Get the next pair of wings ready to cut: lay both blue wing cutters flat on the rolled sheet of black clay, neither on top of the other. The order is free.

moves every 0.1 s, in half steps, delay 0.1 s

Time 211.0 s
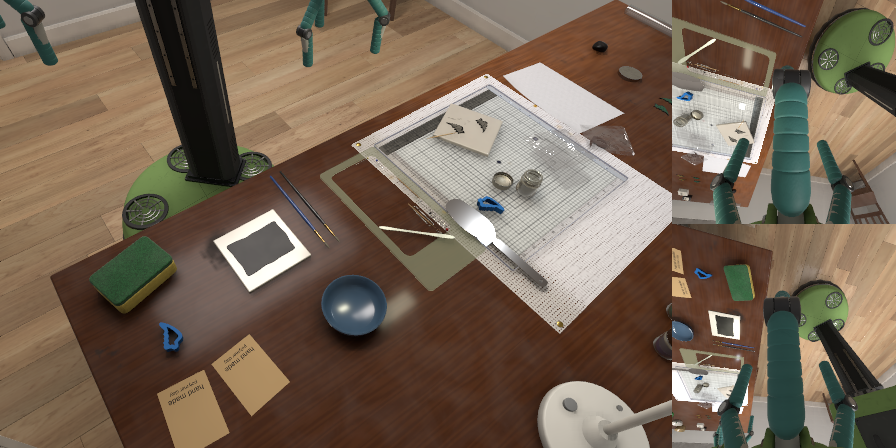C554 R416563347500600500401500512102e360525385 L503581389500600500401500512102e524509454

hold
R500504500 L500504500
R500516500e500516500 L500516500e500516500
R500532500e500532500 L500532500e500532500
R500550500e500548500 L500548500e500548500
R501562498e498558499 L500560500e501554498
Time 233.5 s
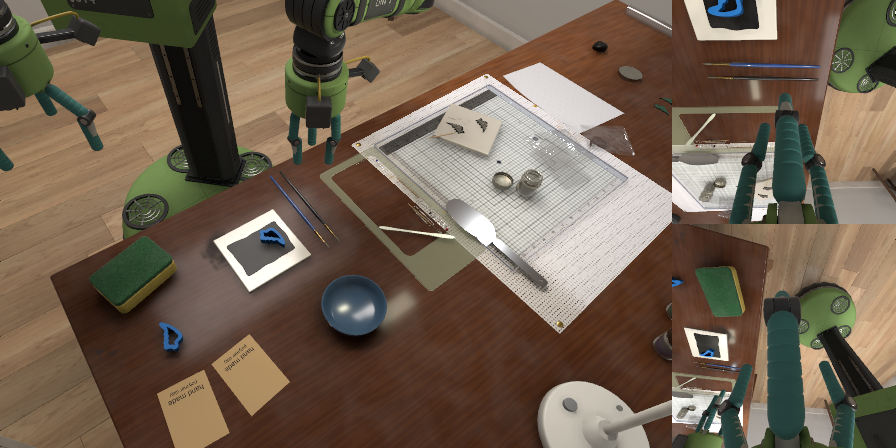C554 R416593347500600500401500512102e360555385 L497614370497600499409497541042e533575429

L502512491501494506500e498528493
L497514490501496508500e498528493
L494514488501496508500e498524493
L491512485501498508500e495524486
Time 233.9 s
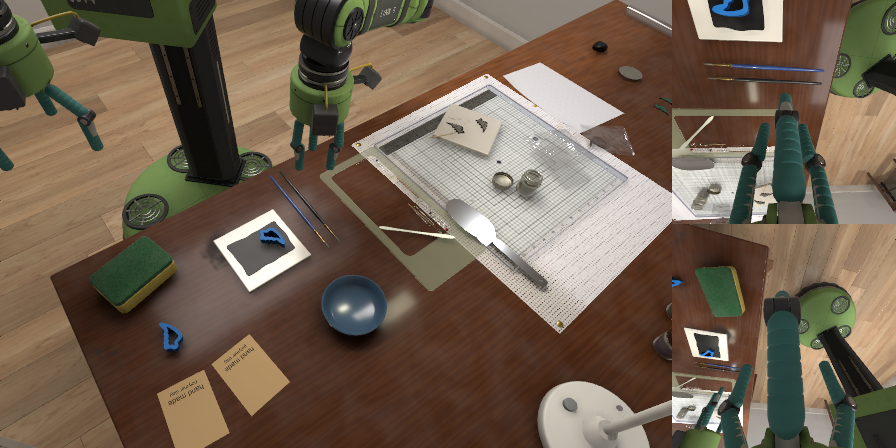C554 R416593347500600500401500512102e360555385 L497616369493600499408494538042e532579428

L488512483e493522479
L485510480501502506500e491524475
L482510478501502506500e491520475
L479508476501504506500e491512473
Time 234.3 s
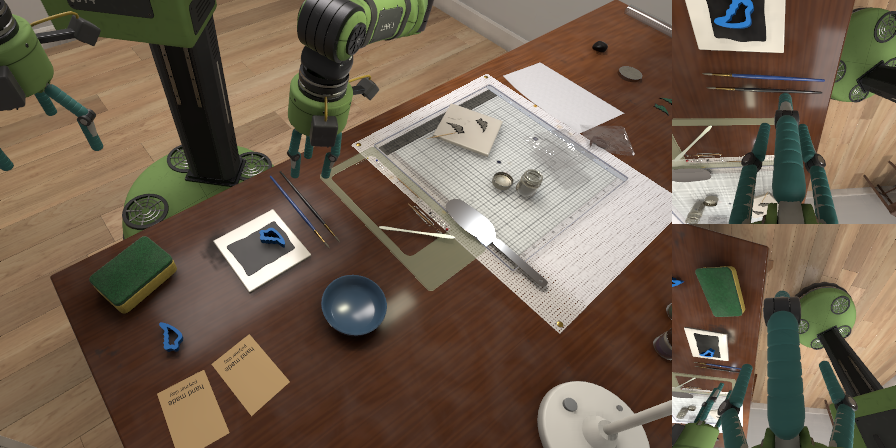C554 R416593347500600500401500512102e360555385 L495618365488599500408489538042e531583424

L475506473e491508470
L474504472499506502500e489504466
L474500472e487504465
L475498473498508499500e486502463
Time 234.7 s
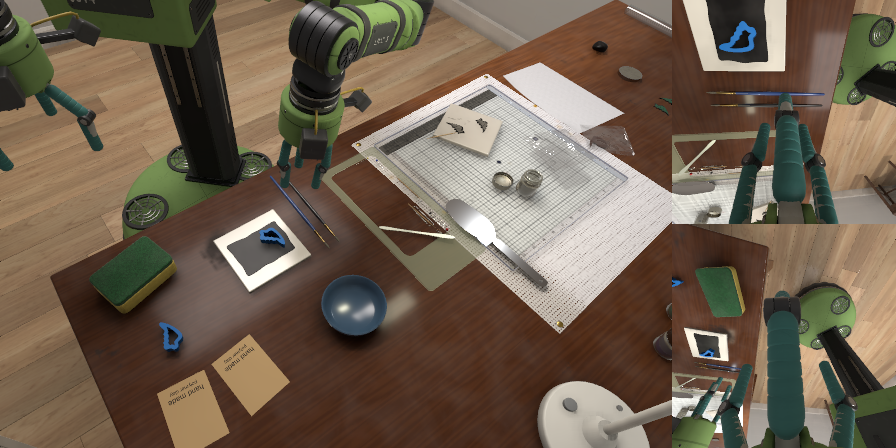C554 R416593347500600500401500512102e360555385 L491619362486599501409487539042e530585420

L477494471500508497500e487492465
L478492473498508496500e486488463
L481490472497506495500e486488466
L483488474498506493500e488486470
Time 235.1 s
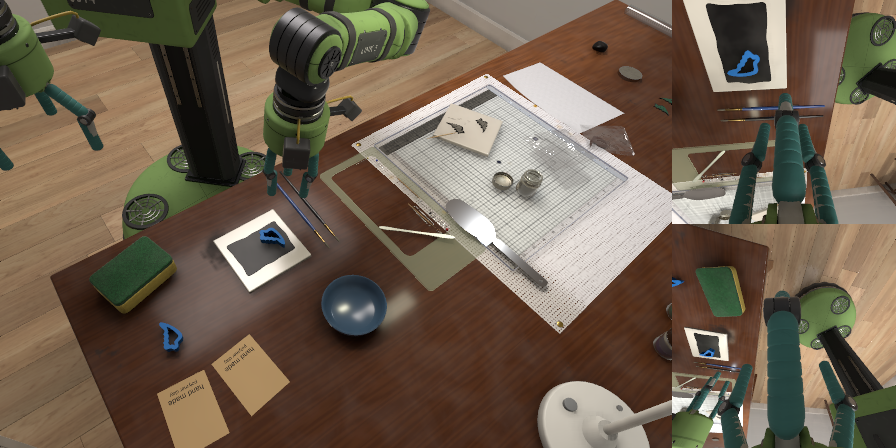C554 R416593347500600500401500512102e360555385 L487618356488599501411489544042e527584412

L484486475498506493500e486484469
L487484477496506492500e488478473
L490484480496506492500e489480476
L492484481496504492500e490478480
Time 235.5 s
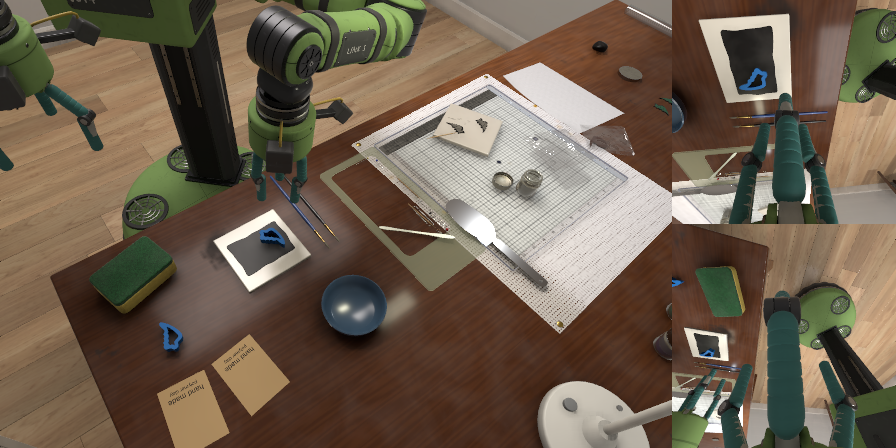C554 R416593347500600500401500512102e360555385 L484616352492600500412493547042e525582408

L492486484498504493500e490476480
L495486486498502493500e491478483
L499488489498502493500e493484487
L499488492498502493500e496490492
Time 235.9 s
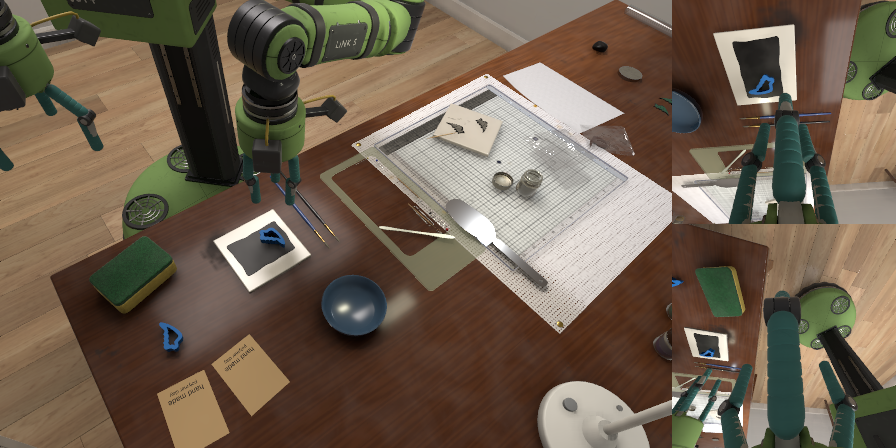C554 R416593347500600500401500512102e360555385 L483614349496600498413498549042e523578405

L499492494e496490492
L499494494e498492496
hold
hold
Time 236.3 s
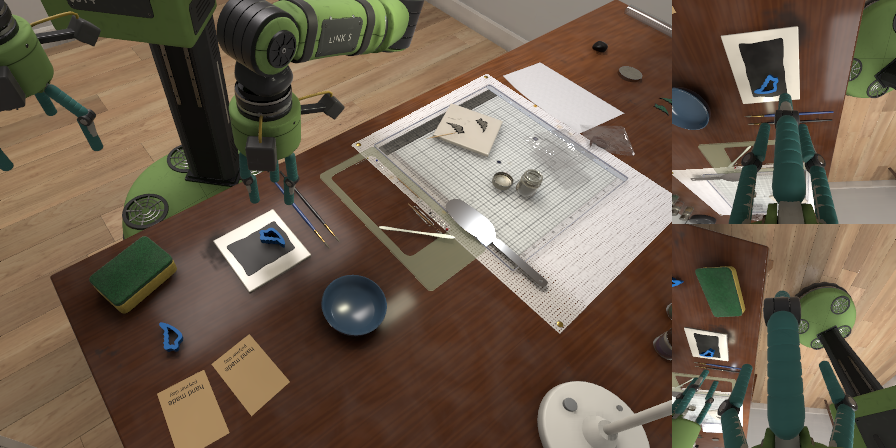C554 R416593347500600500401500512102e360555385 L483612348500600498413501550042e522576404

hold
L495502491
L488502480
L475504457
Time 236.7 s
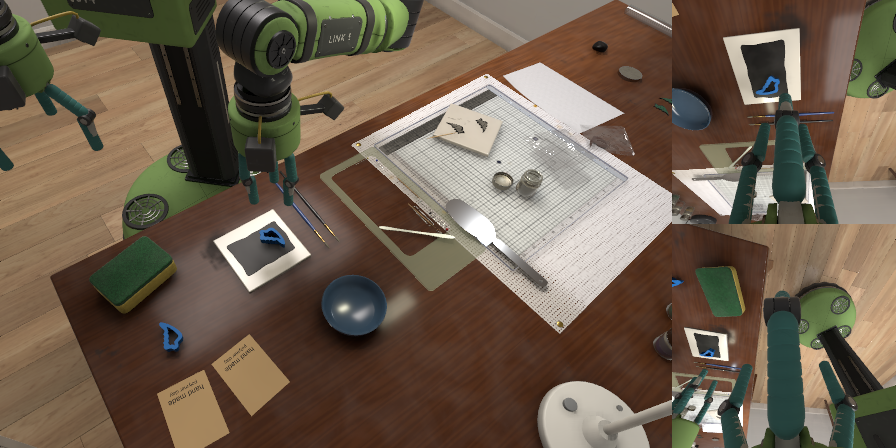C554 R416593348500600500401500512102e360555385 L483612347499600497413501550042e522576403

L466508440
L452512422
L442516409
L435518401498500499500
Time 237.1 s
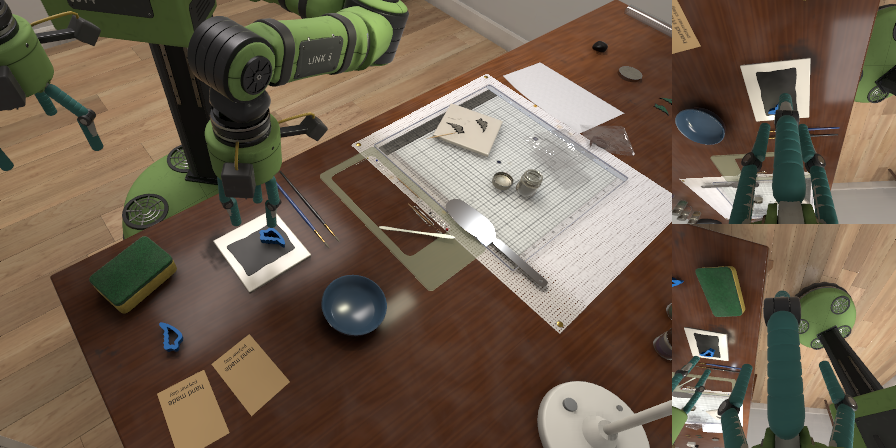C554 R416593347500600500401500512102e360555385 L477613337499600498413500550042e516576395

L435522395
L438524398
L441526403
L447526412
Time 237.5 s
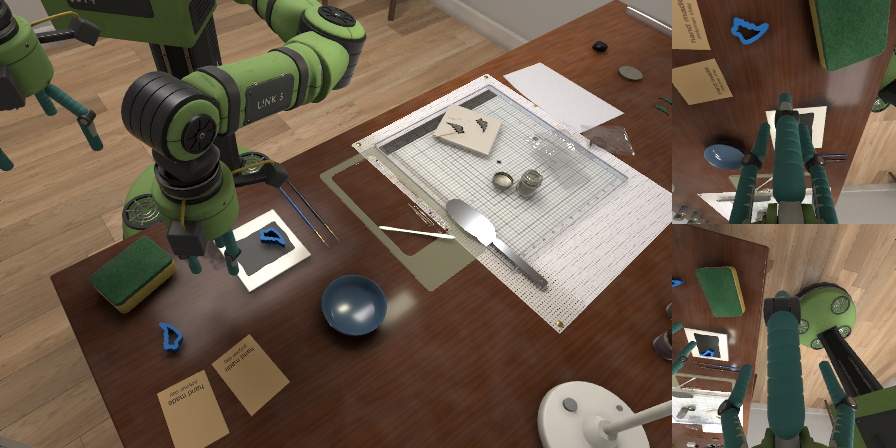C554 R416593347500600500401500512102e360555385 L466617320500600498413500550042e501577381

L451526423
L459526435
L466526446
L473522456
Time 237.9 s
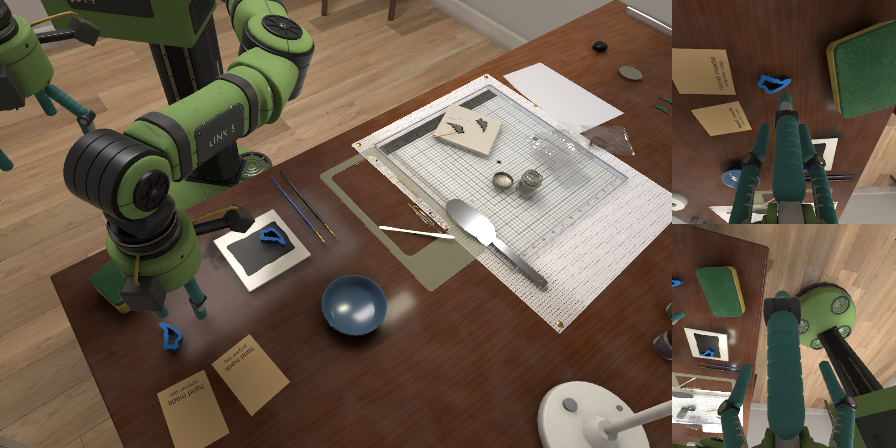C554 R416593347500600500401500512102e360555385 L457621307500600498413501550042e484577373

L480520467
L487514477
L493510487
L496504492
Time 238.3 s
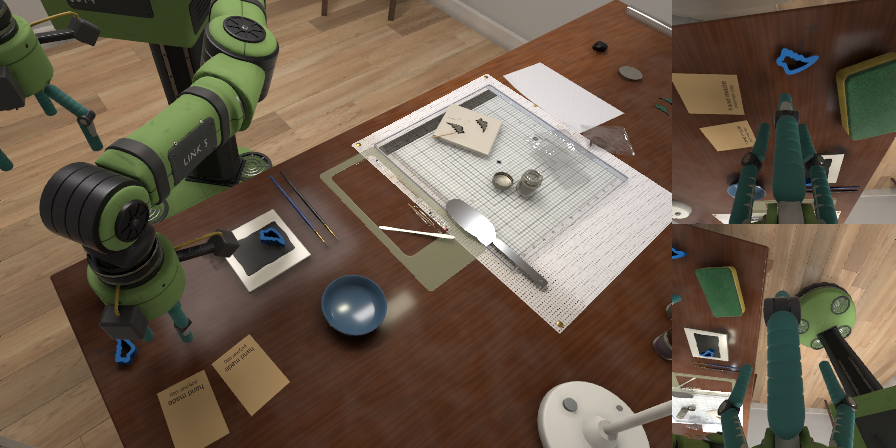C554 R416593347500600500401500512102e360555385 L454625302500600498413501550042e473576370

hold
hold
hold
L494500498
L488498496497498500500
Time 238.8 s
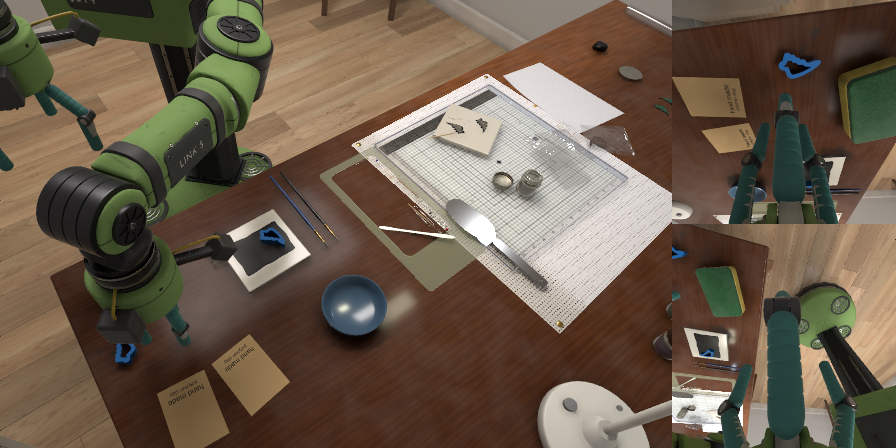C554 R416593347500600500401500512102e360555385 L454625301500600497413501550042e471576370

L476496491
L467494490494498501500
L460496489494498501500
L456500488494496501500
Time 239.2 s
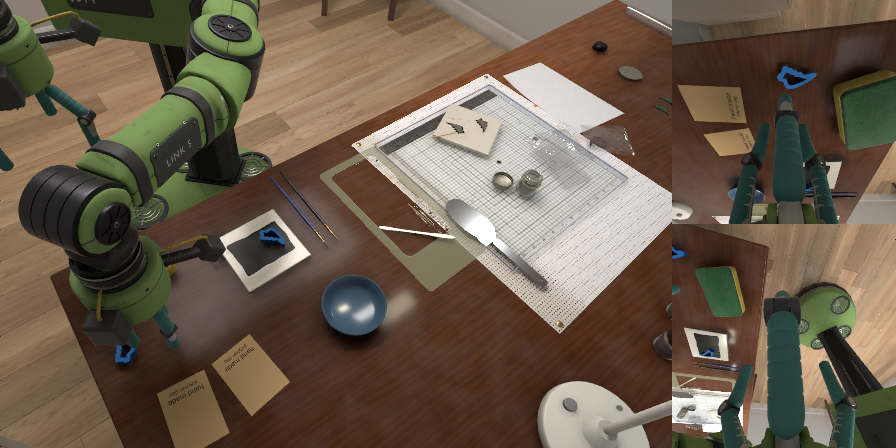C554 R416593347500600500401500512102e360555385 L449624299500600495413502549042e468575369

L456504488494496501500
L459506488494496501500
L467506490
L476506491496500502500
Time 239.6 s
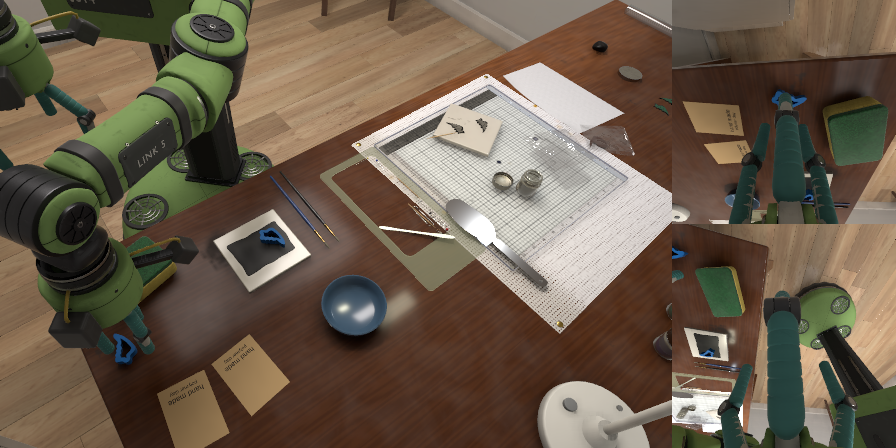C554 R416593347500600500401500512102e360555385 L442625297499600492412503547042e462575369

hold
L494502498
hold
hold
L500502500
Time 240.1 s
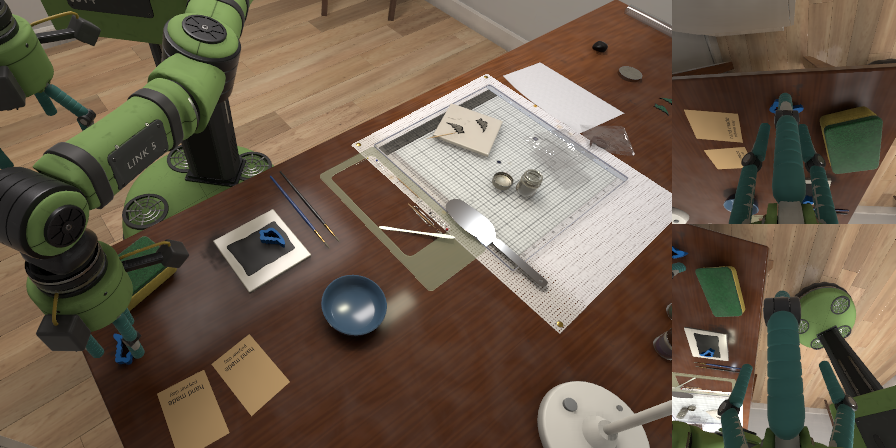C554 R416593347500600500401500512102e360555385 L440625297499600491412503547042e461575369

L500506500
L500512500500502500500
L500516500500504500497
L500520500501506498500
L500520500501506498497
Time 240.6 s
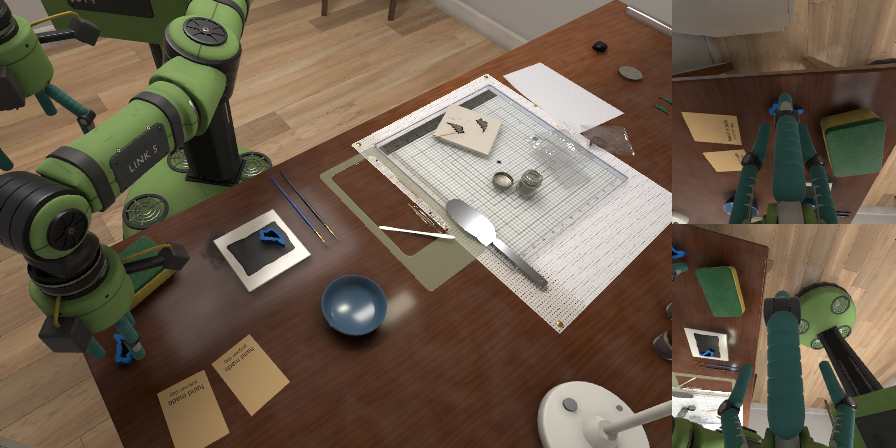C554 R416593347500600500401500512102e360555385 L440627297499600491413503548039e461577369

L500518500500506500500
L501514498500504500500
L501508498
hold
